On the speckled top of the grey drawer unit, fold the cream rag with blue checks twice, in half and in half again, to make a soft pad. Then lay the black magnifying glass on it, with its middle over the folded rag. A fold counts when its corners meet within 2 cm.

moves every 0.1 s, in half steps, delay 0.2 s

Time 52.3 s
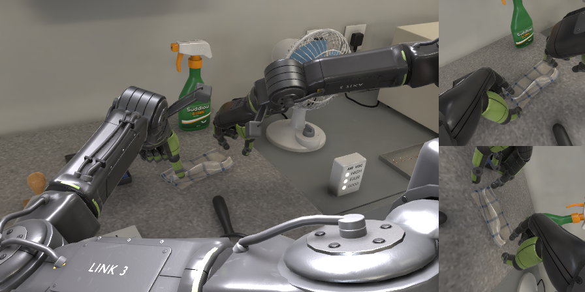C532 R514617441516595528411502545016t515525625i515569625m506543574r490541566l478539560e603554414 L482617422533594510537498407017t515475625i515431626m507456574r490460566l478461560e456580320

R503498500
hold
hold
hold
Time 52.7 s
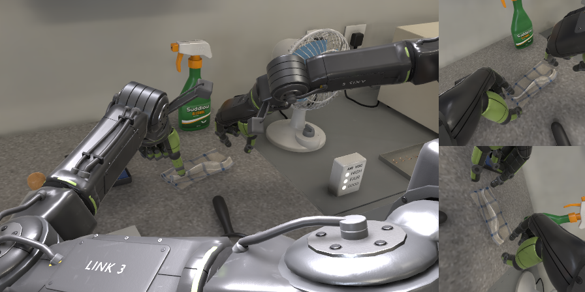C532 R514616440516595528411502545016t515525625i515569625m506543574r490541566l478539560e604554414 L482615422533594510537497407017t515475625i515431626m507456574r490460566l478461560e455580320

hold
L504498499
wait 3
R519488495499504506500 L501500502500494500500t500494500i501507500
R538476493497510510500 L502504506500488500500
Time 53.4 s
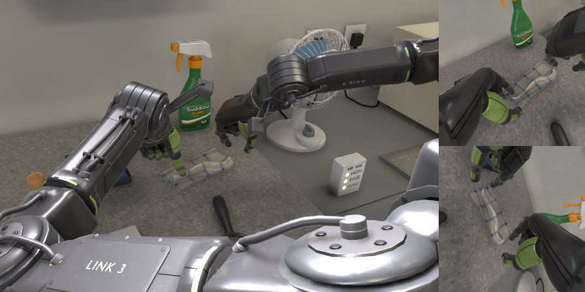C532 R514616440516595528411502545016t515525625i515569625m506543574r490541566l478539560e604554414 L483615422533594510537497407017t515475625i515431626m507456574r490460566l478461560e455580320

R557466491494516512500 L506506508500484500500t500494500i500507500
R568462490491518515500 L506506508500482500500t500498499i500504499
R573458489491518517500 L503506508500482500500t500493498i501509498m500500499r500500499l501500499
R574458488491520517500 L503506508500482500500t500498500i500500499m499500500r500500501l501500500
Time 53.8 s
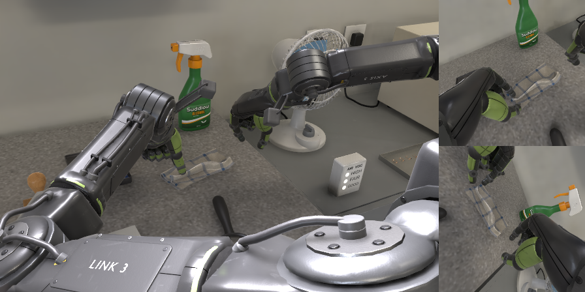C532 R521612439513596525414498552016t515525625i515569625m506543574r490541566l478539560e612552416 L483616423532594513544497410008t515470625i516438626m507456574r490460566l478461560e456581321

R574458488491520517500 L502506509500482500500i500498500
R573458489491520517500 L502506509500482500500r500500501
R570460489491520517500 L503506510500482500500
R566462487491518515500 L502506509498482501500
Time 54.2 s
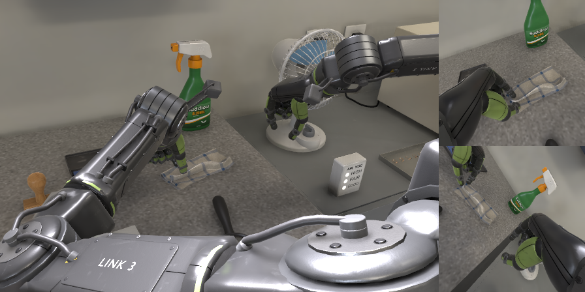C532 R538602436501599517425490565016t515525625i515569625m506543574r490541566l478539560e631550416 L483618426530594517557497418004t515467624i516440625m506456574r490460566l479461559e458582323

R554468488493514511500 L502504506498484501500
R538478493493510508500 L502504506500488500500
R519488495 L501502502500492500500
L500500500
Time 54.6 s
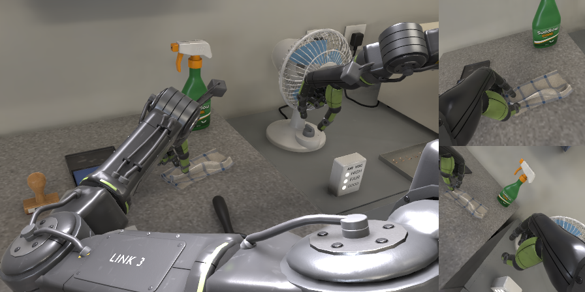C532 R551595434492599511435486575016t515525625i515569625m506543574r490541566l478539560e647549412 L483620428528594520567497426004t515467625i516440625m506456574r490460566l479461560e461584327

hold
hold
hold
R500498497501500502500
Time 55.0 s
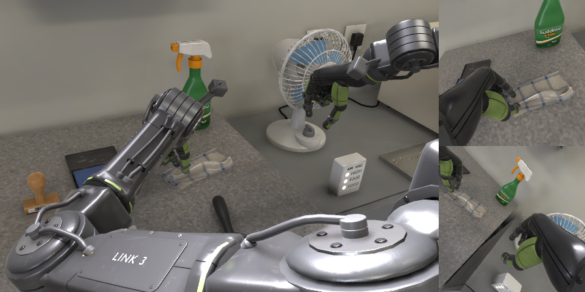C532 R552594434491599510436487576016t515525625i515569625m506543574r490541566l478539560e650549411 L483621428527594521569496427004t515467625i516440625m506456574r490460566l479461560e462584328

L499498496
hold
hold
hold
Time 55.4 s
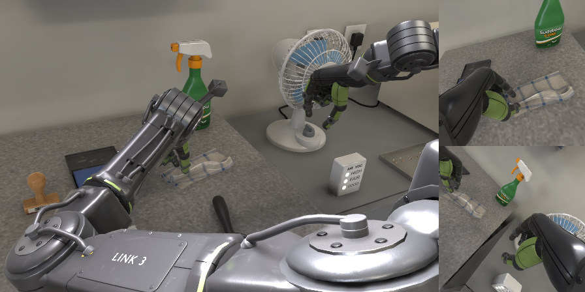C532 R552594434491599511436486576016t515525625i515569625m506543574r490541566l478539560e650549411 L483621428527594521568496427004t515467625i516440625m506456574r490460566l479461560e461584327

L502502499
L504510502
L505518503
L505518503
L504516505
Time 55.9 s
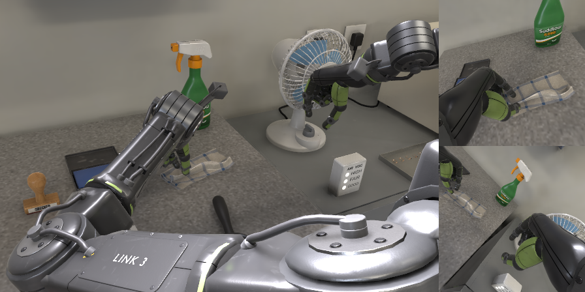C532 R552594434491599511436486576016t515525625i515569625m506543574r490541566l478539560e650549411 L484622429527594521568496427004t515467625i516440625m506456574r490460566l479461560e462585328

L502512506
L501510504
L500506503
L500504500
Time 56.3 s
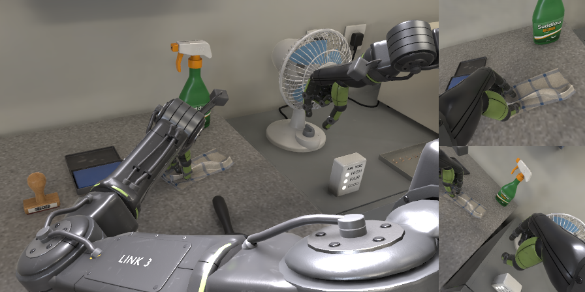C532 R552594434491599511436486576016t515525625i515569625m506543574r490541566l478539560e650549411 L484626430527594521568496427004t515467625i516440625m506456574r490460566l479461560e463587328

L502504499
L502504499
L502504499
L502506499
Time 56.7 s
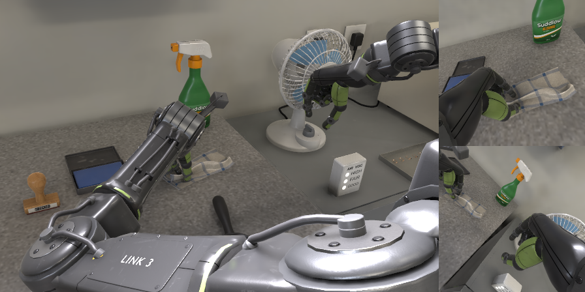C532 R552594434491599511436486576016t515525625i515569625m506543574r490541566l478539560e650549411 L484627431527594521568496427004t515467625i516440625m506456574r490460566l479461560e464587329

Li499499501
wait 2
Lt499500500
L503506498500500500500t499513499i499485500
L502506499t499516499i499481500
Lt499517499i499479500
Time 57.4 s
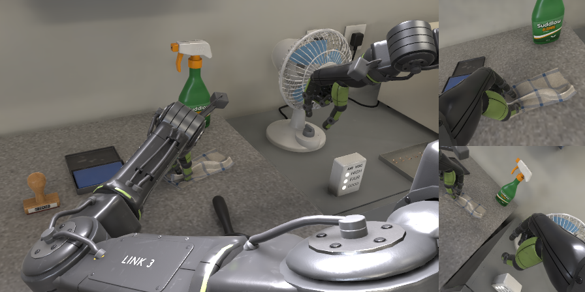C532 R552594434491599511436486576016t515525625i515569625m506543574r490541566l478539560e650549411 L484627431527594521568497427004t515467625i516441625m506456574r490460566l479461560e464587329

L499506498501500502500t500512500i499483500
L497506500t501501501i499488500
Lt501496501i499493500
L496506498i499497500
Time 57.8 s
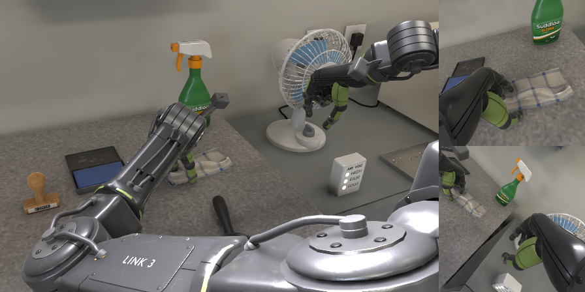C532 R552594434491599511436486576016t515525625i515569625m506543574r490541566l478539560e650549411 L485627431527594522568498427030t514484624i515423625m506456574r490460566l479461560e464588329

Li499500500
L499508498t500498500i499501501
Li499502501
Li499503501
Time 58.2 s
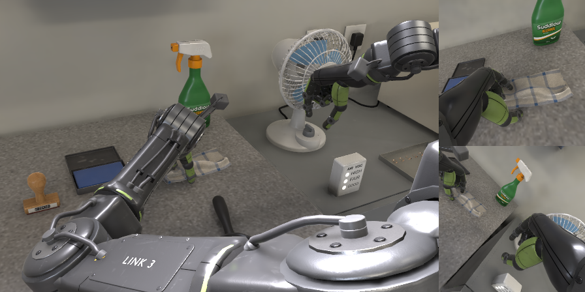C532 R552594434491599511436486576016t515525625i515569625m506543574r490541566l478539560e650549411 L484628432526594523568499427028t515481625i515420625m506456574r490460566l479461560e464588329

L500508497i499503501
L500508497497500500500i499504500
Li499504500
Li500504500
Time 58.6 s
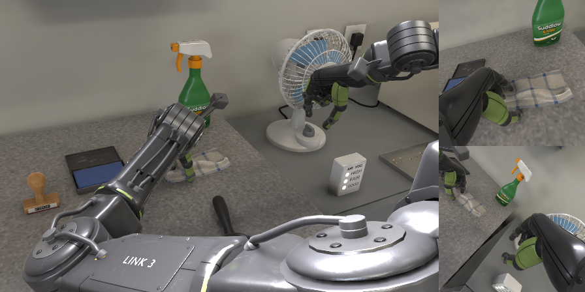C532 R552594434491599511436486576016t515525625i515569625m506543574r490541566l478539560e650549411 L484627432526594523568499427025t515480625i515423626m506456574r490460566l479461560e464588329

L502498493i500504500
L502478493i500505500
L503464498498508501500t499506500i499497500
L504460502502520506500t500506500i500495500
L505470503503532510500
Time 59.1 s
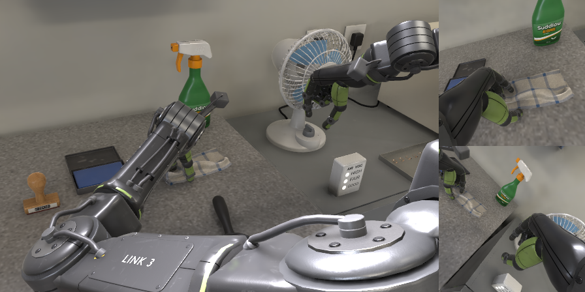C532 R552594434491599510436486576016t515525625i515569625m506543574r490541566l478539560e650549411 L484626432526594522568499427023t515480625i515426626m506457574r490460566l479461560e464587329

L508484507504544515500
L509492508504550518500t500501500
L509494508504552518500
R502498499 L509492508504552518500e496478508
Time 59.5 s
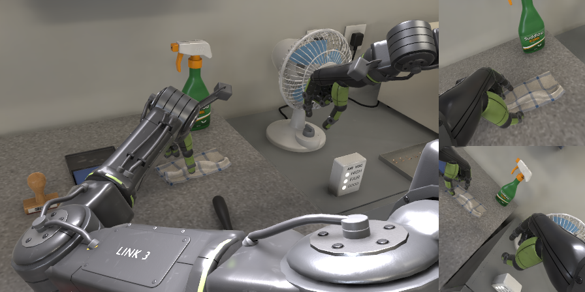C532 R552594434491599511436486576016t515525625i515569625m506543574r490541566l478539560e650549411 L485620433523596518550504413031t515485625i515421626m506456574r490460566l479461560e462583330

L509492508504552518500e499476511
L511492507504554518500
R500498497 L511492507505554516500
L511492507505554516500
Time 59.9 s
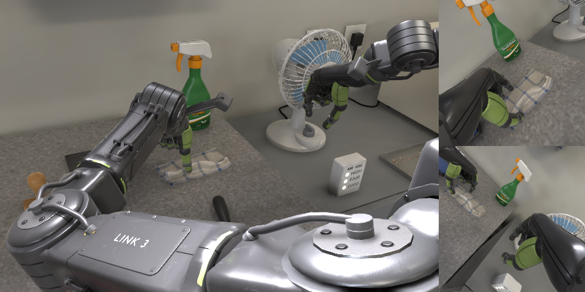C532 R552594434491599511436486576016t515525625i515569625m506543574r490541566l478539560e650549411 L487619435516598512512510401032t515486625i515421626m506456574r490460566l479461560e461579331

L511492507504552518500
L512492509505552519500
L511492507505554519500
L511494507504554518500
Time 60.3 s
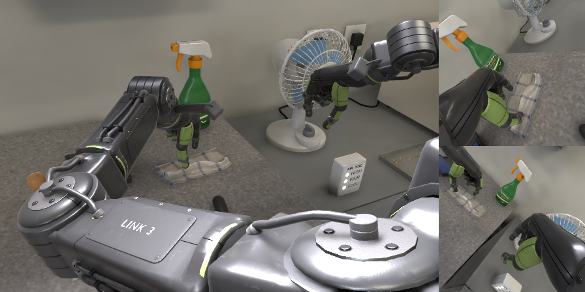C532 R552594434491599511436486576016t515525625i515569625m506543574r490541566l478539560e650549411 L489618437508599509470511405032t515486625i515421626m506456574r490460566l479461560e464576336

L509494508504554518500
L509494505506552518500
L508494504505548516500
L508492504504540515500
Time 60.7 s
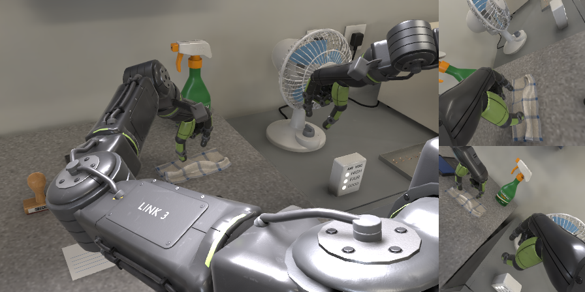C532 R552594434491599511436486576016t515525625i515569625m506543574r490541566l478539560e650549411 L490617439499599511434507425032t515486625i515421626m506456574r490460566l479461560e469574343

L507494502503530510500
L503498500501518507500
L500498497500508503500
L499498496
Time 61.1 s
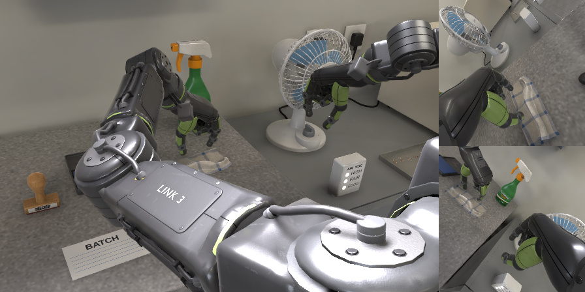C532 R552594434491599511436486576016t515525625i515569625m506543574r490541566l478539560e650549411 L492617441493599515416502447032t515486625i515421626m506456574r490460566l479461560e475571349

hold
hold
hold
L500500497
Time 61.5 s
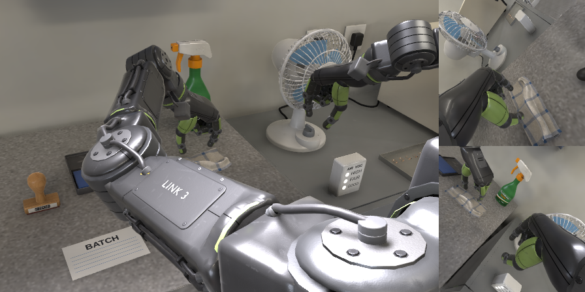C532 R552594434491599511436486576016t515525625i515569625m506543574r490541566l478539560e650549411 L492617441492599515412500452032t515486625i515421626m506456574r490460566l479461560e476570350

L498510494500494500500
L497520490500490500500
L494526489501490502500
L495528491501490502500
L497526492
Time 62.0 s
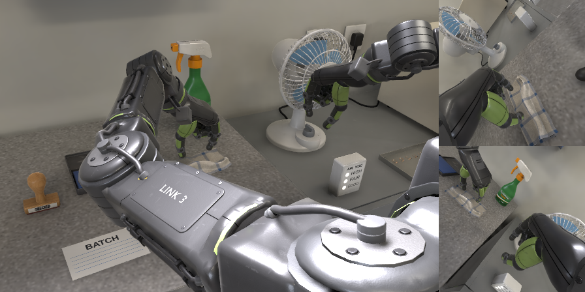C532 R552594434491599510436486576016t515525625i515569625m506543574r490541566l478539560e650549411 L491619440491599514414500448032t515486625i515421626m506456574r490460566l479461560e475572349

L499520496500498500500
L499514498500498500500
L500508500
L499506498
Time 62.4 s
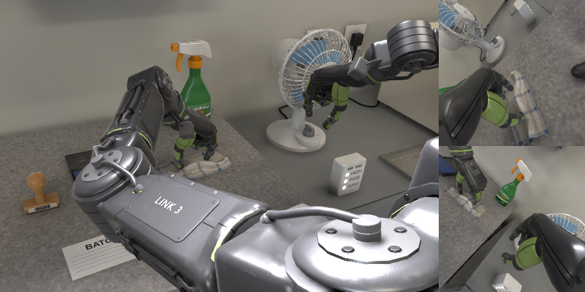C532 R552594434491599511436486576016t515525625i515569625m506543574r490541566l478539560e650549411 L491625439490598514417499444032t515486625i515421626m506456574r490460566l479461560e474576347

L499506498
L499506498
L500506497
L499508498i500499500
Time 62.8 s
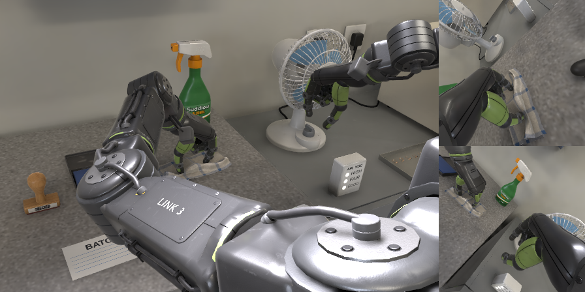C532 R552594434491599511436486576016t515525625i515569625m506543574r490541566l478539560e650549411 L490628440490598514417499444032t515486625i515421626m506456574r490460566l479461560e475576347

hold
hold
Lt500495500i500505500
Li500506500
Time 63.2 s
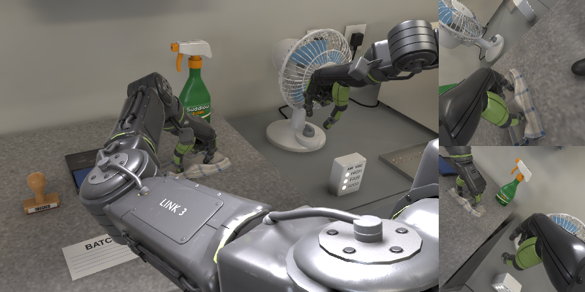C532 R552594434491599511436486576016t515525625i515569625m506543574r490541566l478539560e650549411 L490628440490598515417500444032t515486624i515422626m506456574r490460566l479461560e475577347

L499508496t500495500
Lt500495500i500506500
Lt501495500i501507500
L496510495t501495500
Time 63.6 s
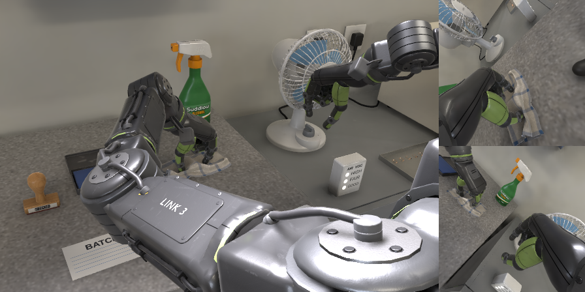C532 R552594434491599511436486576016t515525625i515569625m506543574r490541566l478539560e650549411 L491628440490598515417500444027t514483625i515425626m506457574r490460566l479461560e476577348

Lt501495500i500508500
Lt501495500i500508500
Li500508500
L497508492t501495500i501509499
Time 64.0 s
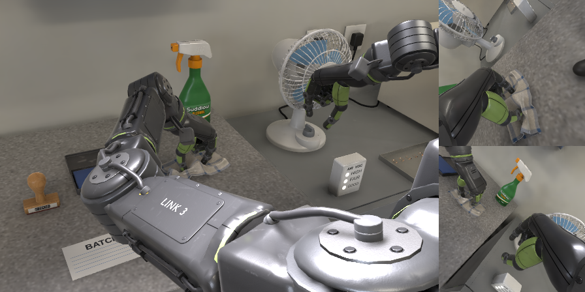C532 R552594434491599511436486576016t515525625i515569625m506543574r490541566l478539560e650549411 L491628440490598515417500444020t514478625i515430626m506457574r490460566l479461560e476577348

Lt500495500i501509499
L496510495t500495500i501509499
Lt501495500
Lt501494500i501505500
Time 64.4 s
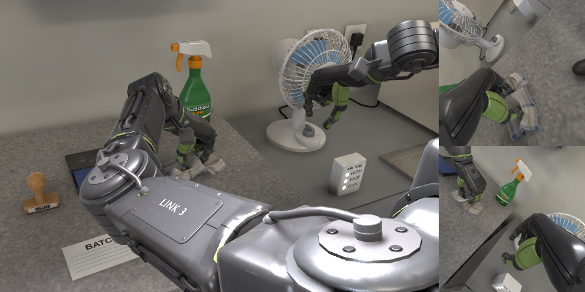C532 R552594434491599511436486576016t515525625i515569625m506543574r490541566l478539560e650549411 L490628440490598515417500444011t514473625i515439626m506456574r490460566l479461560e475577347

L498508494t501494500i501505500
Lt501493499i501505500
Lt501494500i501505500
L498510494t500494500i500506499
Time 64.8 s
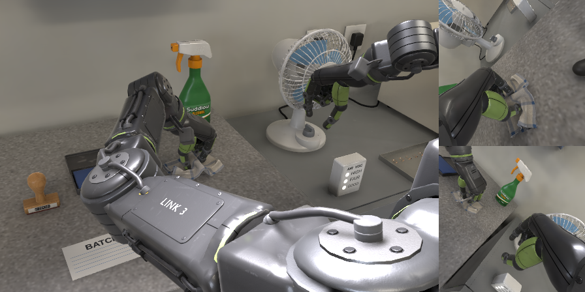C532 R552594434491599511436486576016t515525625i515569625m506543574r490541566l478539560e650549411 L490628440490598515417500444002t515468625i516445626m506456574r490460566l479461560e476577348

Lt500495500i501506499
Lt500493499i501506498
Lt501496499i501503499
Lt501490497i501510497m500500499r500500499l500500499
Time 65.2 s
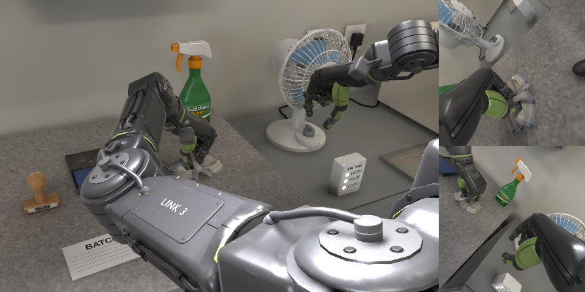C532 R552594434491599511436486576016t515525625i515569625m506543574r490541566l478539560e650549411 L491628440490598515417500444000t515464625i516447626m506456574r490460566l479461560e476577348

L496508495t502484494i503516494m501500497r500500497l500500498
Lt503480493i504520492l501500497
Lm500500497r500500497
L498510494m500500497r500500497l501499497
Lm500500497r500500497
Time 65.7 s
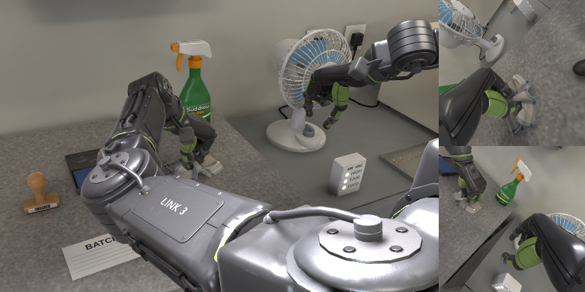C532 R552594434491599511436486576016t515525625i515569625m506543574r490541566l478539560e650549411 L491628440490598515417500444000t515463625i517448626m507456571r490460564l479461557e476577348

Lm500500497r500500497l500500498
Lm500500497r500500497l500500498
Lm500500497l500500498
L498508494m500500497r500499497l500499498
Lm500500497
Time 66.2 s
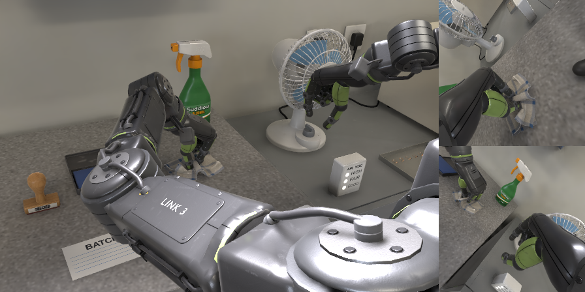C532 R552594434491599511436486576016t515525625i515569625m506543574r490541566l478539560e650549411 L491628440490598515417500444000t514463625i516448626m506456567r490460560l479461554e476577348

Li504520492m500499498l500499499
Lr499499499l500499499
L496510495m500499499
Lr500499499l500499499
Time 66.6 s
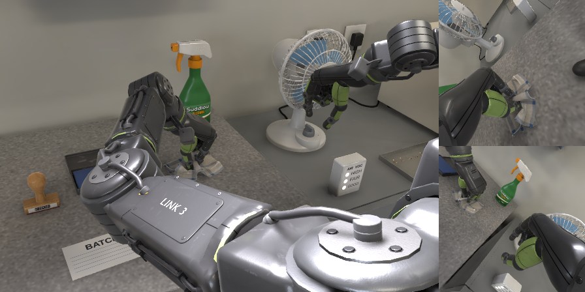C532 R552594434491599511436486576016t515525625i515569625m506543574r490541566l478539560e650549411 L491628440490598515417500444000t514463625i517449626m506456563r490459557l479459552e476577348

L496508495498500501500r500498499
hold
L496510495498500501500
hold
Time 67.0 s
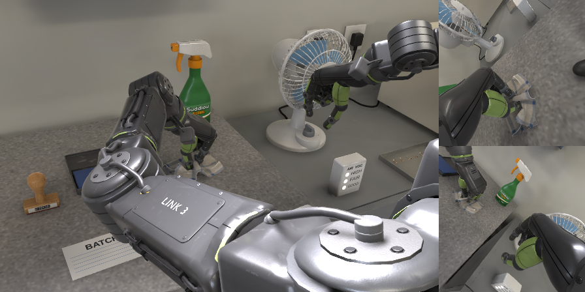C532 R552594434491599511436486576016t515525625i515569625m506543574r490541566l478539560e650549411 L491628440489598515417499444000t514463625i517449626m506455563r490458556l478458551e476576348

L497508492498500501500
hold
L496508495
hold
L496510495498500501500
hold
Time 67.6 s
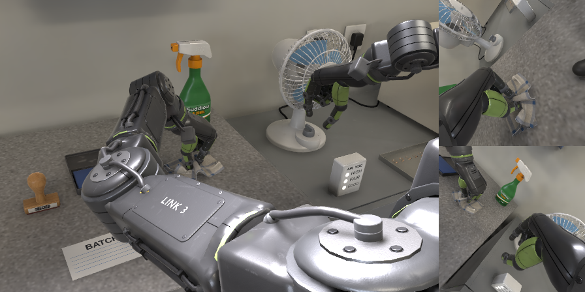C532 R552594434491599511436486576016t515525625i515569625m506543574r490541566l478539560e650549411 L491628440489598514417499444000t514463625i517449626m506455562r490457556l478458551e476576348

hold
hold
L495494494
L495478494500500497500
L499462496502500496500
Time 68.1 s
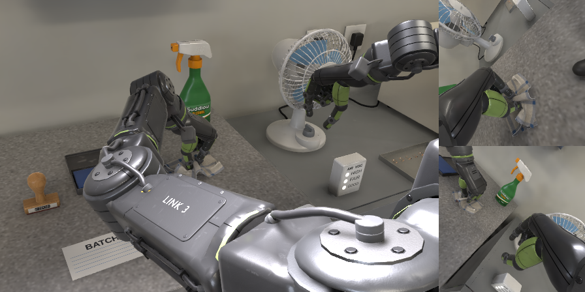C532 R552594434491599511436486576016t515525625i515569625m506543574r490541566l478539560e650549411 L491628440488598514417498444000t514463625i517449626m506455562r490457556l478458551e476576348

L502454496503500495500t502484495i503514495
L502454496507500492500t502489497i502510497
L502456496509500485500
L502458499511500481500t500488496m500500501
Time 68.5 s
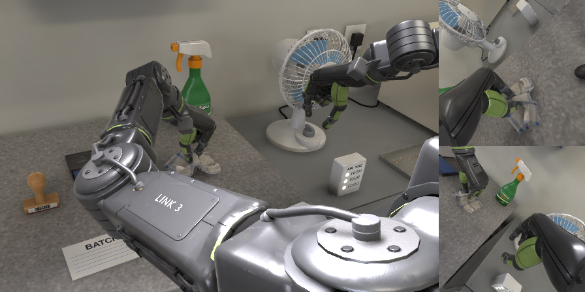C532 R552594434491599510436486576016t515525625i515569625m506543574r490541566l478539560e650549411 L490621440491598515417501444000t515463625i517449626m506455562r490457556l478458551e474574347

L502462499514500482500l500500501
L503470498510500484500
L502478499507500489500
L502486499503500495500
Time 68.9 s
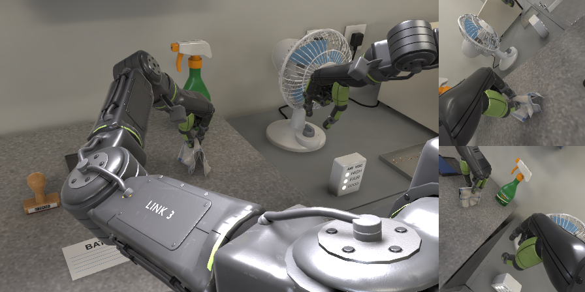C532 R552594434491599511436486576016t515525625i515569625m506543574r490541566l478539560e650549411 L491613440501598522418513445000t515464625i518449626m506455563r490457556l478458551e471575344

hold
hold
hold
hold
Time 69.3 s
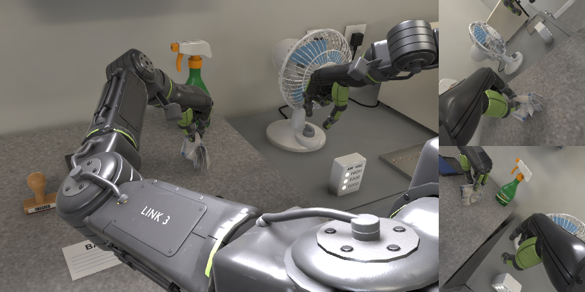C532 R552594434491599511436486576016t515525625i515569625m506543574r490541566l478539560e650549411 L492610441507596526419521445000t515464625i517449626m506455563r490457556l478458552e470576343

hold
hold
hold
hold
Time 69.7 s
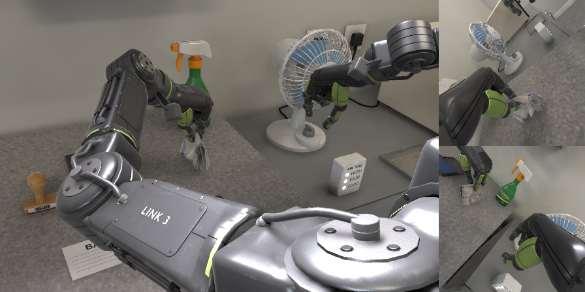C532 R552594434491599511436486576016t515525625i515569625m506543574r490541566l478539560e650549411 L492610441507596526419521445000t515464625i517449626m506455563r490457556l478458552e470576343

hold
hold
hold
hold
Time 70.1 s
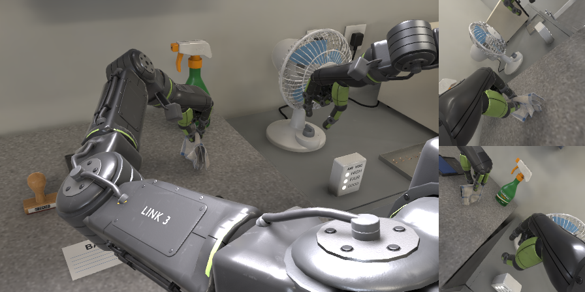C532 R552594434491599511436486576016t515525625i515569625m506543574r490541566l478539560e650549411 L492610441507596526419521445000t515464625i517449626m506455563r490457556l478458552e470576343

hold
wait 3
L502500499505500494500
L502504499509500488500
L500508497510500487500
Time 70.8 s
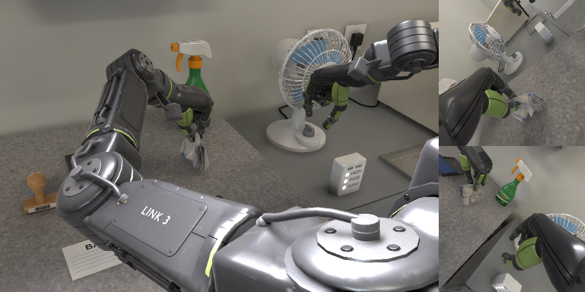C532 R552594434491599511436486576016t515525625i515569625m506543574r490541566l478539560e650549411 L492610441508596526419522445000t515464625i517449626m506455563r490457556l478458552e470576343

L500506497512500483500
L500506497512500483500
L499508496512500483500
L494514492512500483500
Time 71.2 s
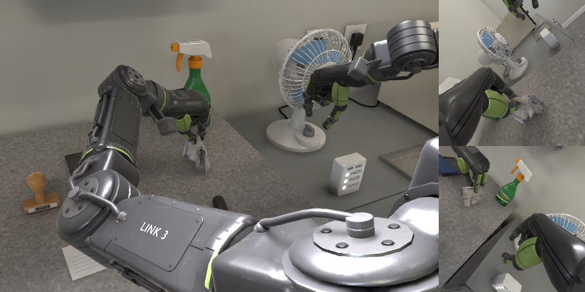C532 R552594434491599511436486576016t515525625i515569625m506543574r490541566l478539560e650549411 L492612441519592534422535448000t515464625i517449626m506455563r490457556l478458552e471580341

L486524488510500484500
L478528484509500488500
L474532480507500489500
L474530480505500494500
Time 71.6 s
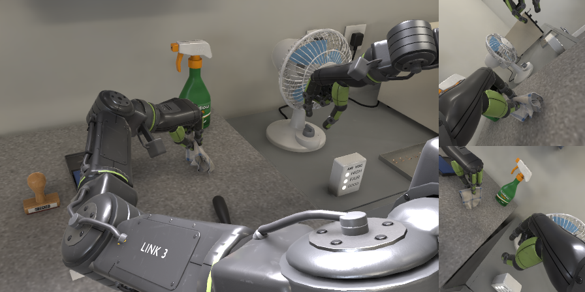C532 R552594434491599511436486576016t515525625i515569625m506543574r490541566l478539560e650549411 L491615440528587540427547451000t515464625i517449626m506455563r490457556l478458552e471586338

L475528481502500496500
L479522483
L483520485
L491510492
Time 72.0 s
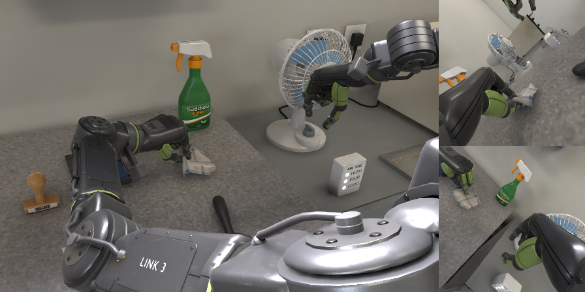C532 R552594434491599511436486576016t515525625i515569625m506543574r490541566l478539560e650549411 L485622436534584543430553452000t515464625i517449626m506455563r490457556l478458552e472590336

hold
hold
L500498497
hold
